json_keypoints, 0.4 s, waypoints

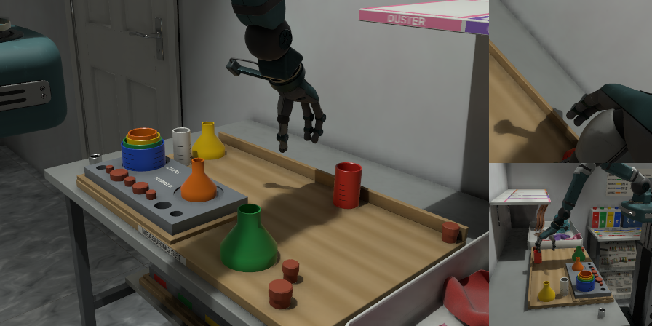R 650 87 142, -1 0 -100, 99 12 -1, 69, tips 15 5 125, 21 88 126, 4 89 126. Base. Camera -62 -587 477, 61 71 -37, 76 -65 1
{"arm": {"points": [650.6, 86.9, 261.9, 605.4, 81.5, 142.3, 693.6, 92.1, 141.5], "thumb": [14.6, 4.9, 124.5], "index": [21.2, 88.4, 125.5], "middle": [4.1, 89.1, 125.7]}, "base": [0.0, 0.0, 0.000]}

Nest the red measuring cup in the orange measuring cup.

{"arm": {"points": [698.5, 10.5, 243.2, 653.9, 11.3, 123.3, 742.4, 10.7, 123.0], "thumb": [14.7, 5.1, 124.6], "index": [21.2, 88.8, 125.5], "middle": [4.1, 88.9, 125.7]}, "base": [0.2, 0.0, 0.000]}
